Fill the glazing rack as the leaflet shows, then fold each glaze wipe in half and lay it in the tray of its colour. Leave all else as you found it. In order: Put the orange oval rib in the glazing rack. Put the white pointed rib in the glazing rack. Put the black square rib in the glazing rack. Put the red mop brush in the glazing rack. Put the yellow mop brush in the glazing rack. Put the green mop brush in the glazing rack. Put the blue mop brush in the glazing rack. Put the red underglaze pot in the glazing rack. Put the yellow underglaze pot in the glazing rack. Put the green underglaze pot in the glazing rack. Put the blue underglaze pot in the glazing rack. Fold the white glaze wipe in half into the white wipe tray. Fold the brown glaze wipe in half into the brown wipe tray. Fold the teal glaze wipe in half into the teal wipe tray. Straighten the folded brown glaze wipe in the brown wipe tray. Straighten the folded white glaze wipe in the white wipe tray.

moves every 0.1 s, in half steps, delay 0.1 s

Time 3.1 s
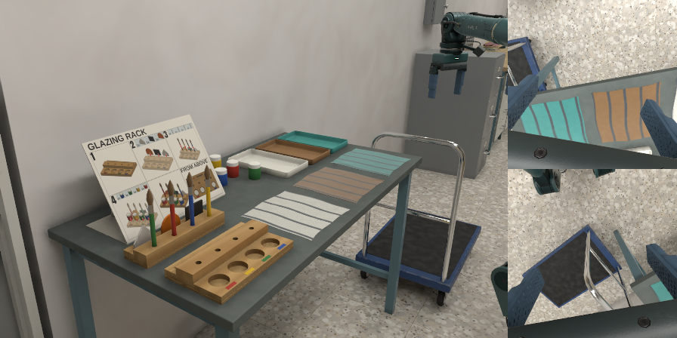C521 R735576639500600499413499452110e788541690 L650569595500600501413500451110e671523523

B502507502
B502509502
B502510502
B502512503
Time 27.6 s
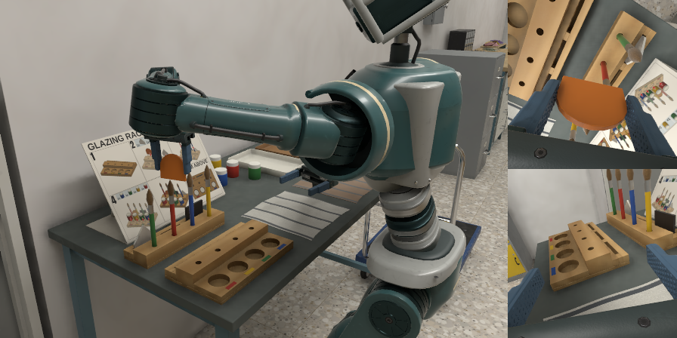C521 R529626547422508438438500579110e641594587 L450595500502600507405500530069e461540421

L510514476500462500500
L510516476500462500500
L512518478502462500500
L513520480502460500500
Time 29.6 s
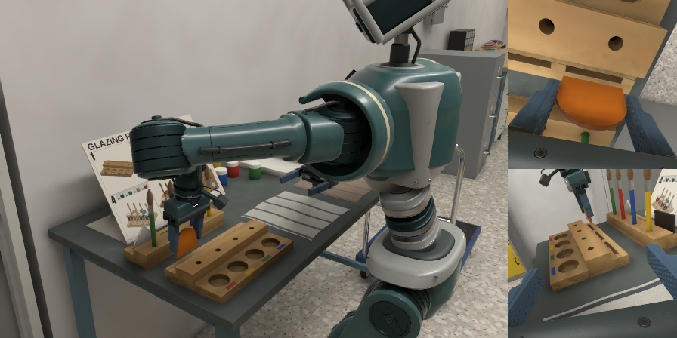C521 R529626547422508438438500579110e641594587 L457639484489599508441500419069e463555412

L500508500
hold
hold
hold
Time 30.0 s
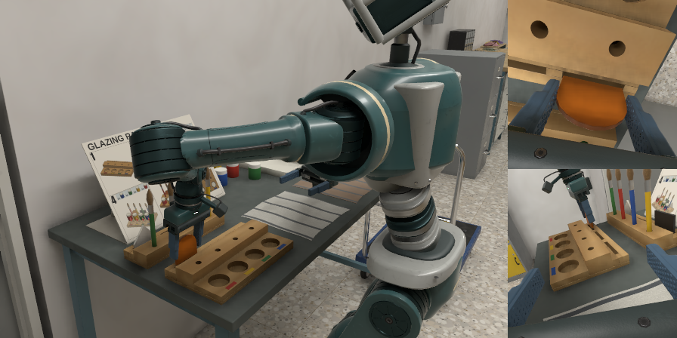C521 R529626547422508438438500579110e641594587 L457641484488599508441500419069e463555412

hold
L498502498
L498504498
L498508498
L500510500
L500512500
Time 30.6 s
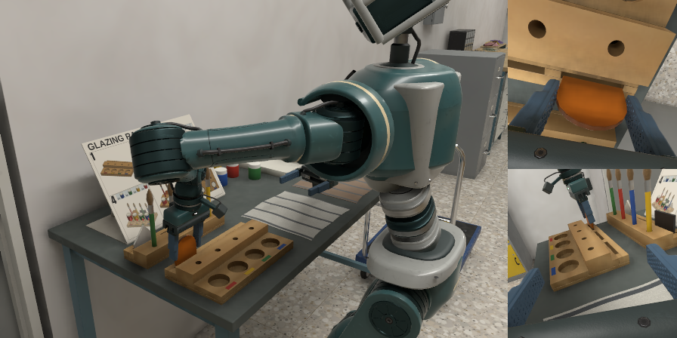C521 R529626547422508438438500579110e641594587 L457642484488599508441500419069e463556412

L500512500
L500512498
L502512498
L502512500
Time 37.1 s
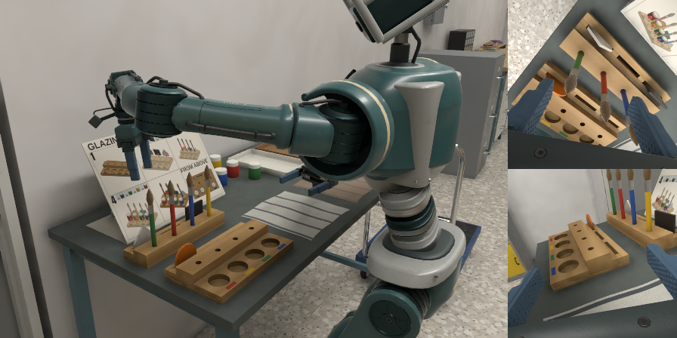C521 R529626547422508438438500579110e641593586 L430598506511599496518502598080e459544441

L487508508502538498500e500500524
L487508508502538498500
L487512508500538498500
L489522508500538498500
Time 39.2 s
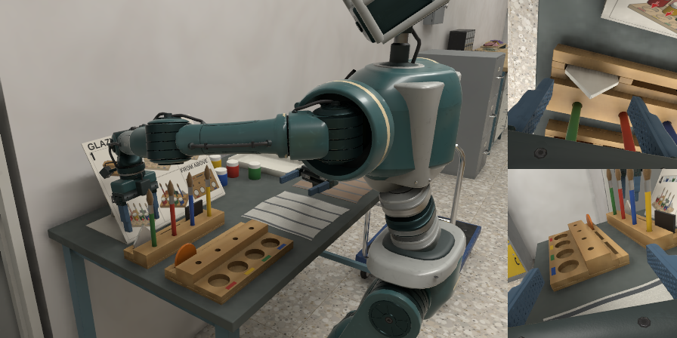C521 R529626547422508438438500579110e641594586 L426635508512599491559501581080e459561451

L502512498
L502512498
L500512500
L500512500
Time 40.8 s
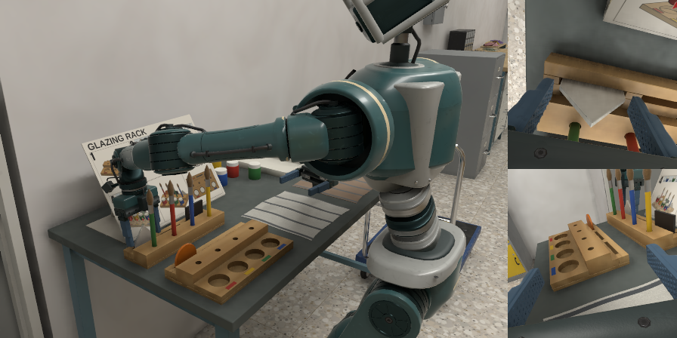C521 R529626547422508438438500579110e641594587 L427645507512599492559500581080e460567451

L500512500
L500512498500500500500
L498510500
hold
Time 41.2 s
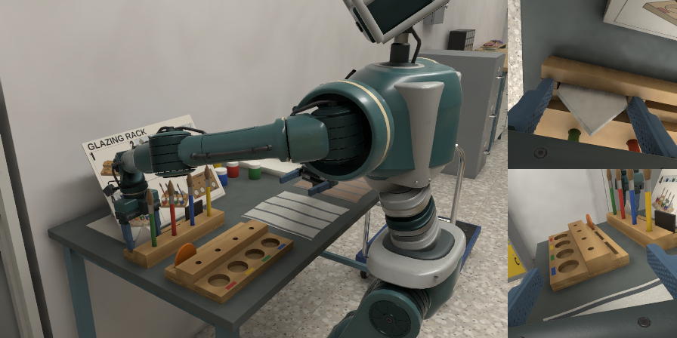C521 R529626547422508438438500579110e641594587 L427647507511599491560500580080e460568452

L500500500
hold
hold
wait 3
L500500500500500500496
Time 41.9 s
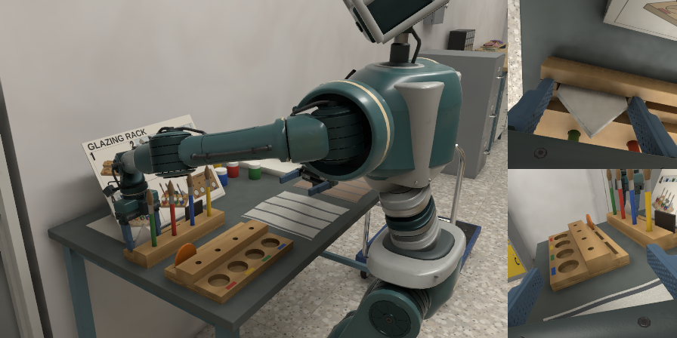C521 R529626547422508438438500579110e641594586 L427647507511599492560500580080e460568452

L498498500500500500480
hold
hold
hold
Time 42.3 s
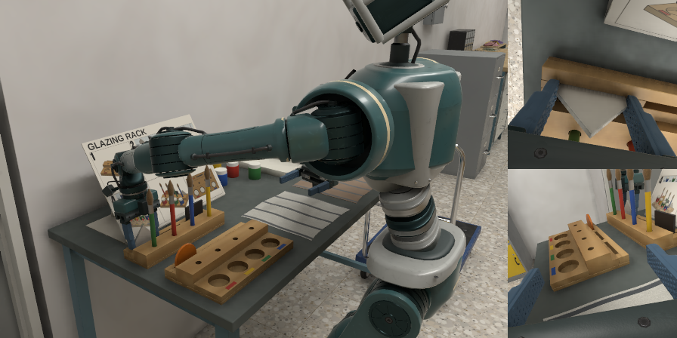C521 R529626547422508438438500579110e641594586 L427647507511599492560500580069e460568452

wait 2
L500484500
L500464502
L500438502
L500418502
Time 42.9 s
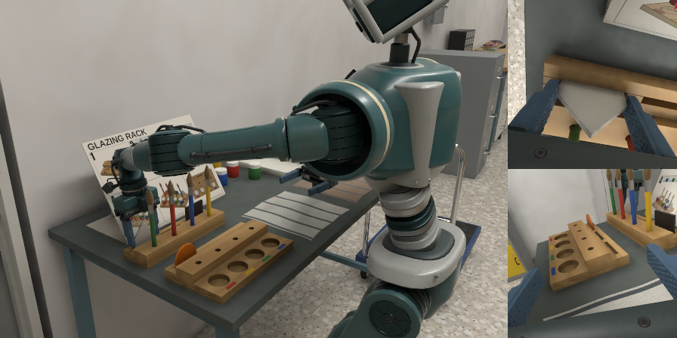C521 R529626547422508438438500579110e641594587 L427644507511599492560500580069e460567451

L496406503
L495402505e495452497
L494400501e497448496
L496398499
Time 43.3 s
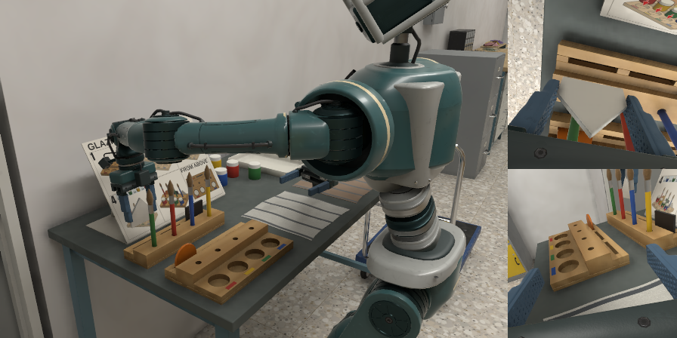C521 R529626547422508438438500578110e641594587 L426623508511599492560500580069e458555448

L496400499
L496402503500498500500
L501414506498488500500
L512428508498478500500
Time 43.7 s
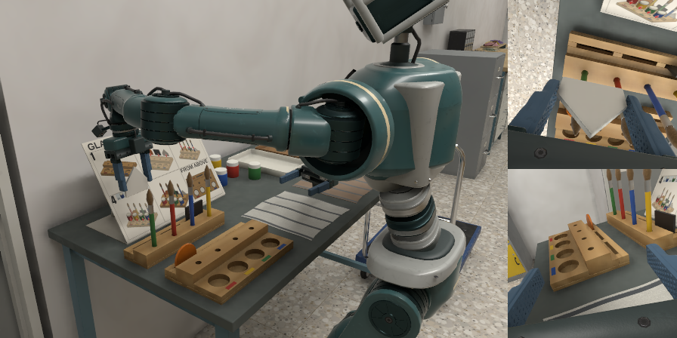C521 R529626547422508438438500579110e641594586 L425604508511599492559500581069e459549447

L518454509500470502500e503472495
L524474508500464502500
L526488508500460502500
L526492510500460502500
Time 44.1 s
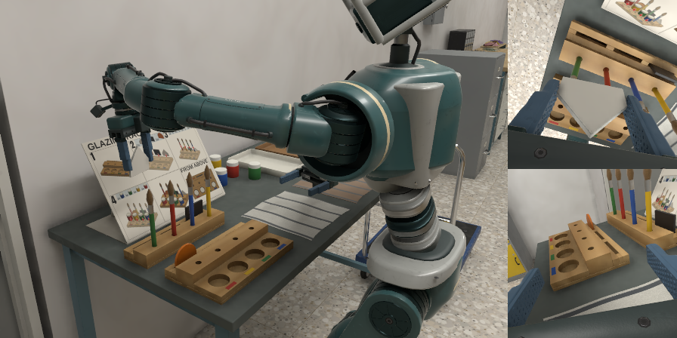C521 R529626547422508438438500578110e641594587 L429593510511599494539501592069e459543446

L526496508500460502500
L526496508500462502500
L526496508500462502500
L526496510500460502500
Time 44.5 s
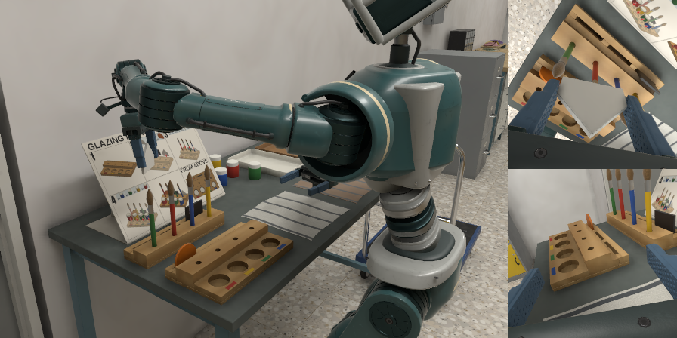C521 R529626547422508438438500579110e641594587 L434592511511599498511501599069e459543443

L526498510500460502500e500490490
L528498509498460502500
L528500509498462502500
L526500510500462502500
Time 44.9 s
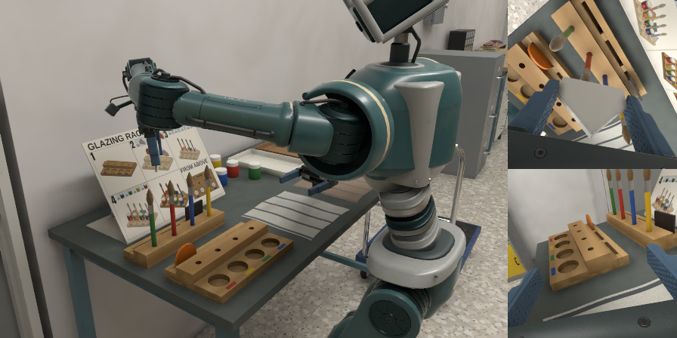C521 R529625547422508438438500579110e641593586 L439591513509600500485501599069e459541442

L528500507500460502500
L527500505500460502500
L530502507500460502500
L530502507500460500500e503490495
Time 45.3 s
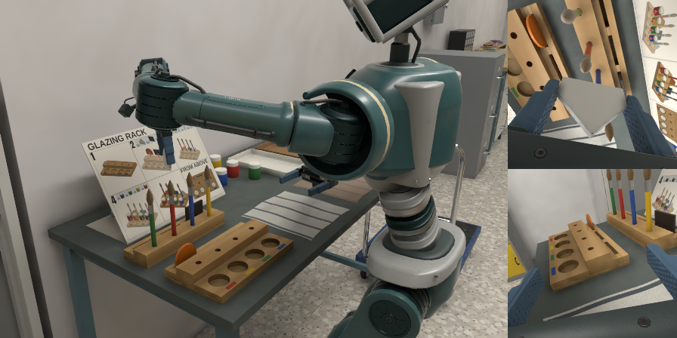C521 R529626547422508438438500579110e641593586 L445592515507600502458501591069e459541440

L528502507500460500500e503488495
L530504507500460500500
L530504507500462502500
L529506505500462500500
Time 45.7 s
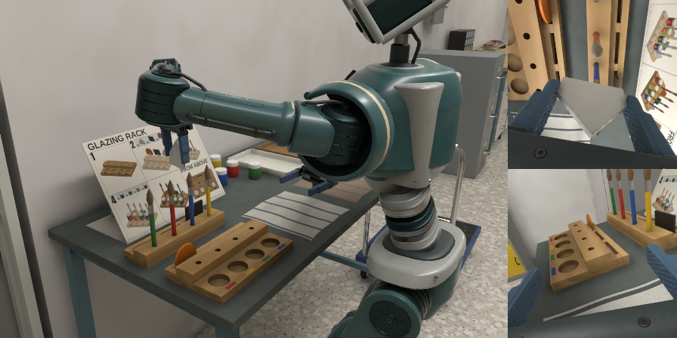C521 R529625547422508438438500579110e641594587 L452593516505600504431500572069e460539439

L531506505502460500500
L531506505502460500500
L533506504500460500500
L533508504500462500500e502490502
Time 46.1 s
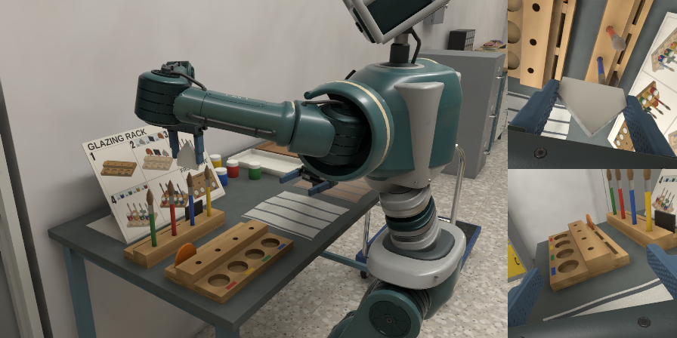C521 R529626547422508438438500579110e641594587 L458594517503600507413499550069e460538439

L534510506502462500500e502490502
L536508506502460498500e501492504
L535508504502460498500
L533512504502462500500
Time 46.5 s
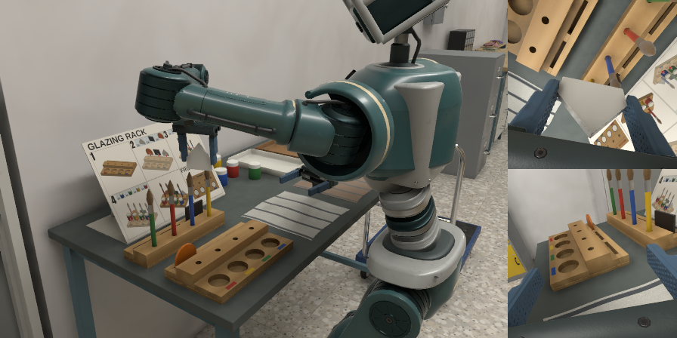C521 R529625547422508438438500579110e641593586 L465595518502600508404500527069e460537439

L531514505502460500500
L531516505500460500500
L531518505502460500500
L529522505502462500500
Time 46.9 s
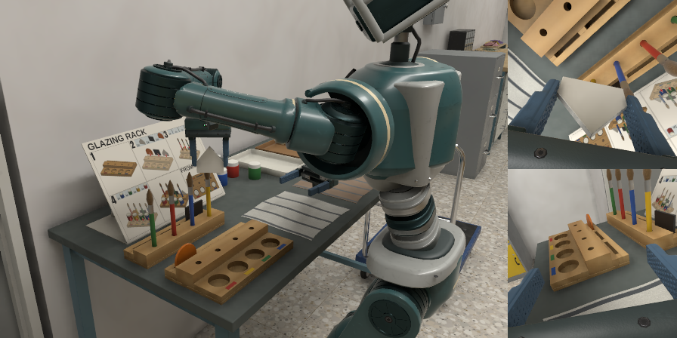C521 R529626547422508438438500579110e641593586 L472599519499600509400499495069e460537441

L525526504502462500500e502496514
L523532504502460500500
L521534505502460500500
L523538502502460500500
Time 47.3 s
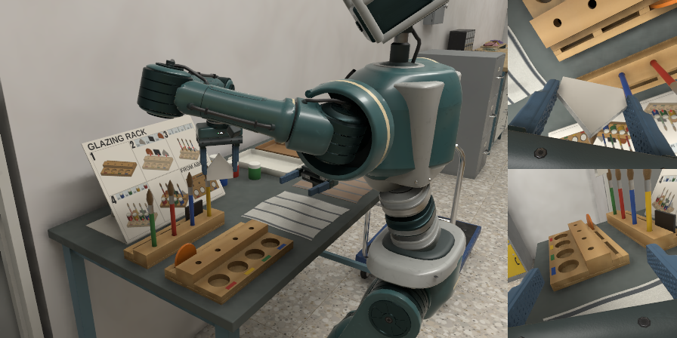C521 R529626547422508438438500579110e641593586 L478605520496599510406500467069e460537444

L519544503502460502500
L519550503502462502500
L517552505504462501500
L517554505504460501500
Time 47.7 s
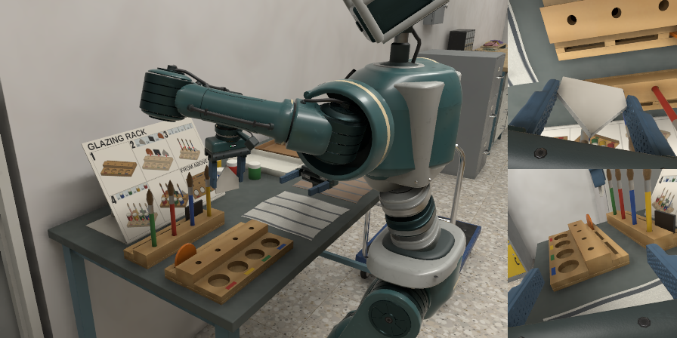C521 R529626547422508438438500579110e641593586 L482614521493599510419500442069e460541449

L517560505502460502500e501522532
L517568505502464502500e502526534
L511578504502474502500e501538530
L506580501502486500500e499544520
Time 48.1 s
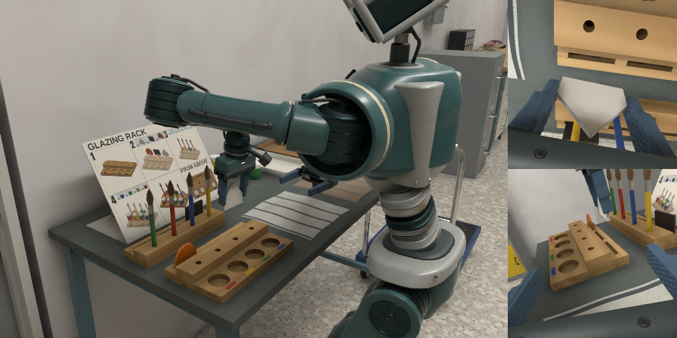C521 R529625547422508438438500579110e641593586 L485627522489599509437500422069e460547456

L502568500
L502548500
L500526500
hold
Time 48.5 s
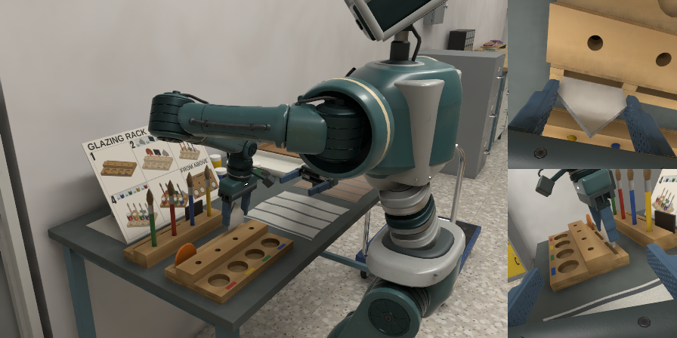C521 R529626547422508438438500579110e641593586 L486641522489599509440501420069e460553458

hold
hold
L498500500
L494502503
L494506503
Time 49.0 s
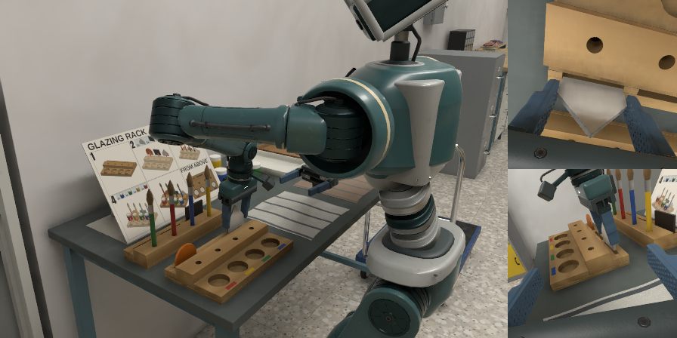C521 R529626547422508438438500579110e641593586 L485641522489599509440501420069e460553458

L496510501
L498512500
L498512500
L500512502
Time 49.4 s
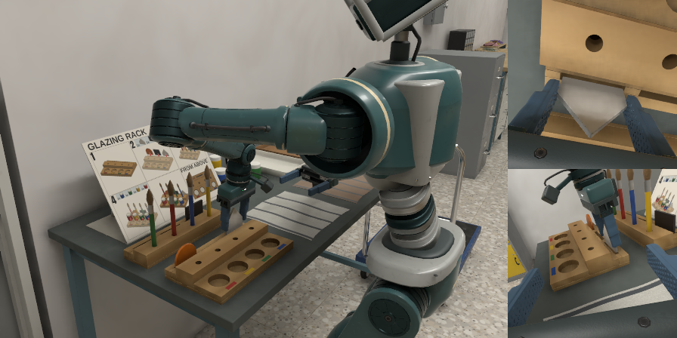C521 R529626547422508438438500579110e641593586 L485643522489599509440501420069e460555458

L500512502
L500512500
L498512500
L498512500
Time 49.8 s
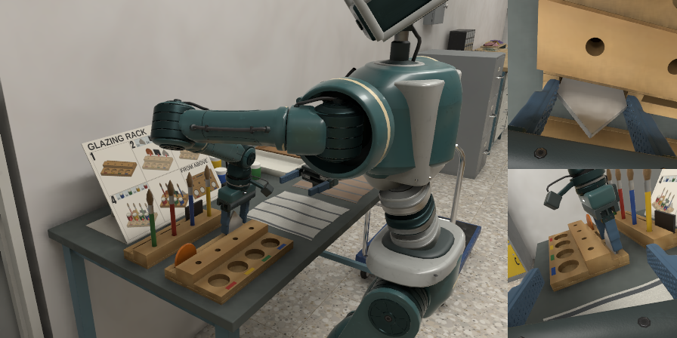C521 R529626547422508438438500579110e641593586 L485646522489599509440501420069e460557459

L498510500
L498510500
L498508500
hold
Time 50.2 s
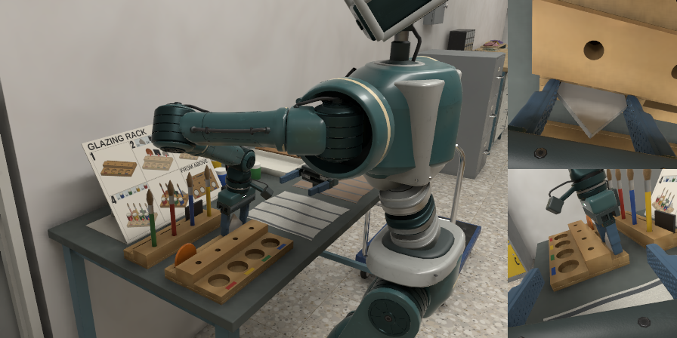C521 R529626547422508438438500579110e641593586 L485647522489599509440501420069e461558459

L500500500
hold
hold
hold
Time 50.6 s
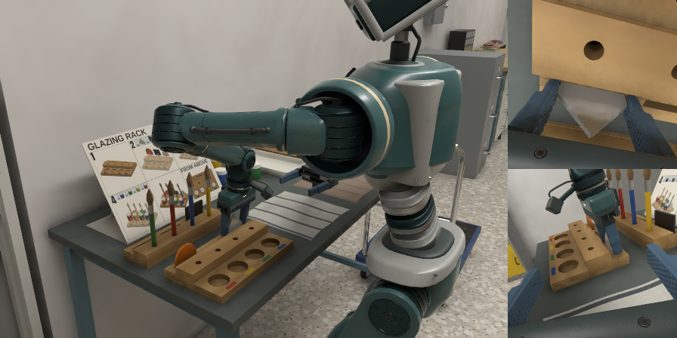C521 R529626547422508438438500579110e641593586 L485647522489599509440501420069e461558459

hold
hold
L498500500500500500514
L498500500500500500511
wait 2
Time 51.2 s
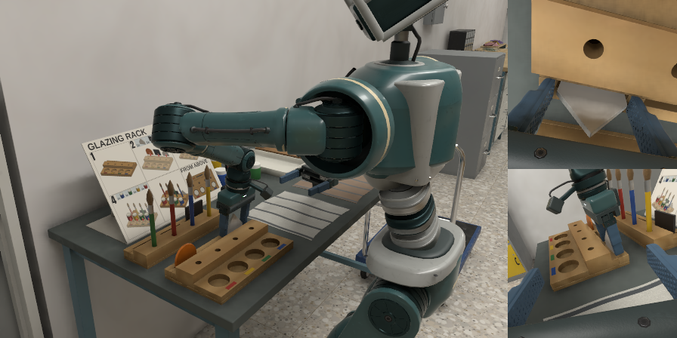C521 R529626547422508438438500579110e641593586 L484647522489599509440501420080e461558459

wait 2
L502486500
L502466500
L502440502498500500500
L502424502498502500500
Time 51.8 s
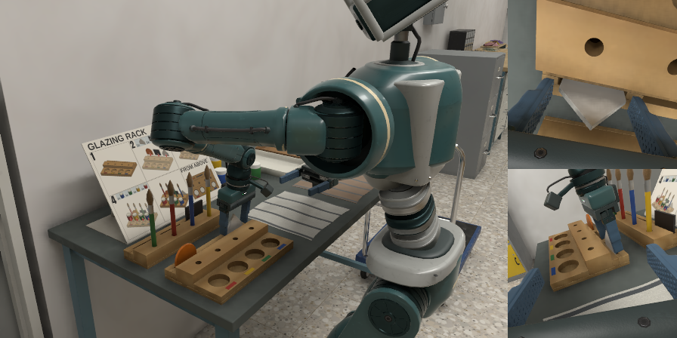C521 R529626547422508438438500579110e641593586 L485643522489599509440501420080e460554458

L498416502498512500500
L497418505498526500500e499448484
L495432507498534498500e502456487
L495446505496538499500
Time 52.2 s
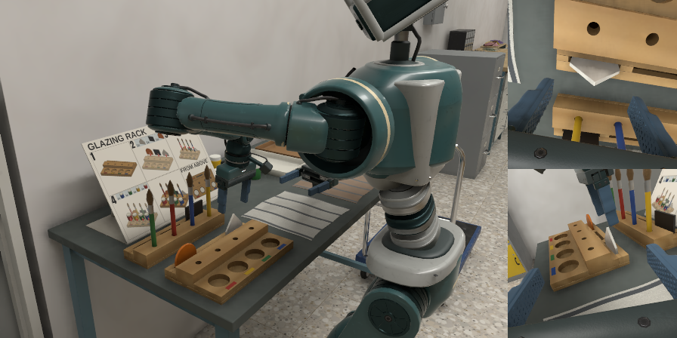C521 R529625547422508438438500579110e641593586 L485625523490599509431500428080e460544455

L493452505496538499500
L491452506498538498500
L491458506497538496500
L490460510498538498500
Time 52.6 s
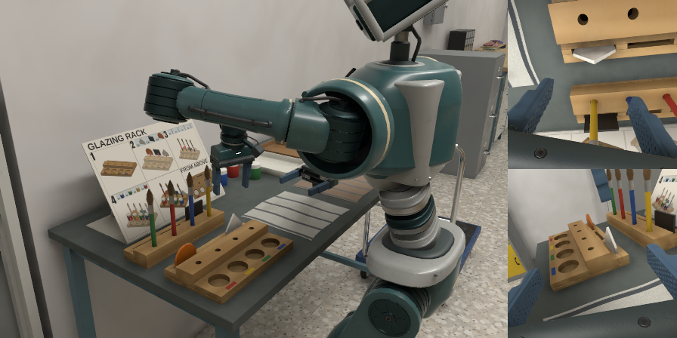C521 R529626547422508438438500579110e641593586 L483617524493599509415499447080e460541453

L490466510498538498500
L488468510498538498500
L486472511498538500500
L486476511498538500500e503488504
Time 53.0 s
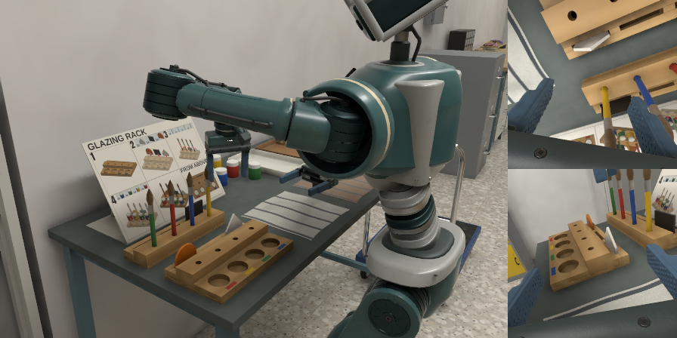C521 R529626547422508438438500579110e641593586 L480608526497600509403500475080e460539451

L488480510498538500500
L486480511498538500500
L484482511498538500500
L482484513498540500500
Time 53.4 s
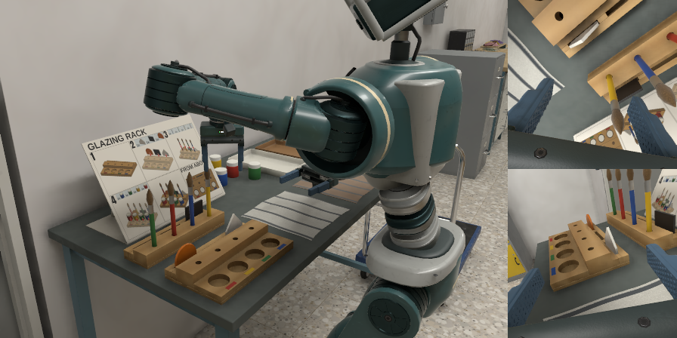C521 R529626547422508438438500579110e641593586 L478604528499600508400499499080e461538452

L484488513498540500500
L482488515500538500500
L480490514500538500500
L480492514498538500500
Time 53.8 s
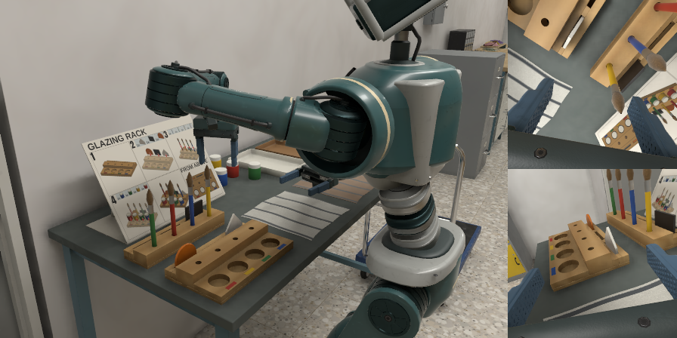C521 R529626547422508438438500579110e641593586 L474601531502600507404500528080e461539454

L482492513498538500500e504498513
L482492513500538500500e504498513
L482492513500538500500e502502512
L482494513500538500500e502504514
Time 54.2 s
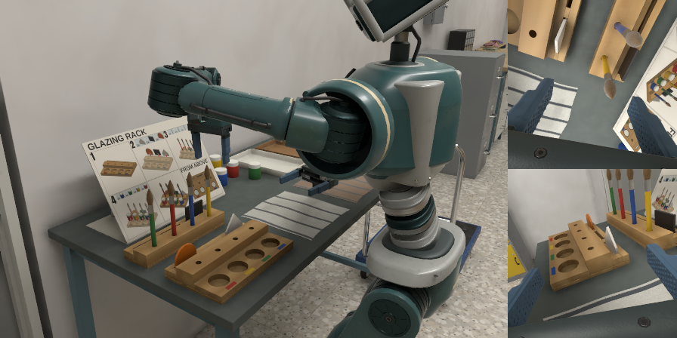C521 R529626547422508438438500579110e641593586 L470599534504600505415500553080e461539456

L482498513500538500500
L482498511500538500500
L484496511500540500500
L486496511500540500500
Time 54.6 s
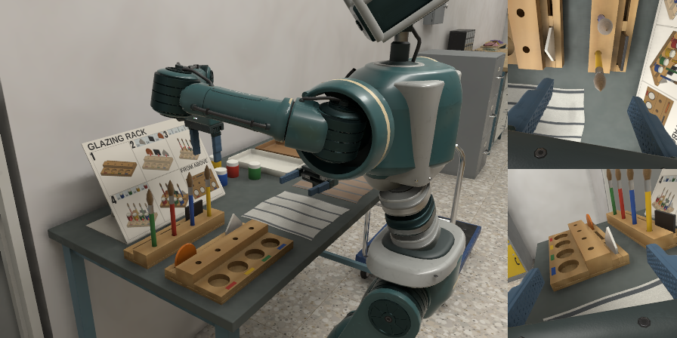C521 R529626547422508438438500579110e641593586 L466598537506600504436501577080e462541460

L486496513500538500500
L486498513500538498500
L486498511500538498500
L485500509500538498500e505500517
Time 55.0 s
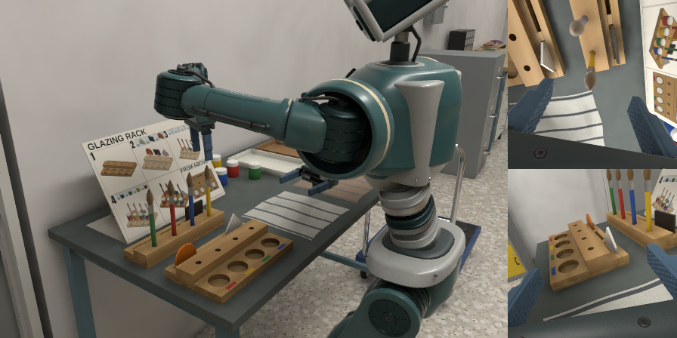C521 R529626547422508438438500579110e641593586 L463598540508600502460501592080e463542464

L485500509500538498500
L487502508500538498500
L490502510500538498500
L488502510500538498500
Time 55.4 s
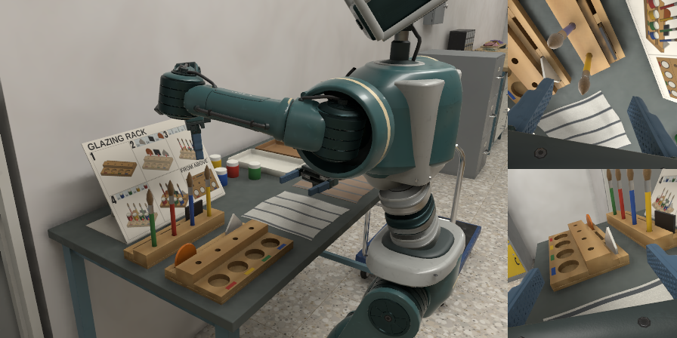C521 R529626547422508438438500579110e641593586 L461598541509600500483502599080e464543466

L488502510500538498500
L489504508500538498500
L487504508502538498500
L487506508502538498500
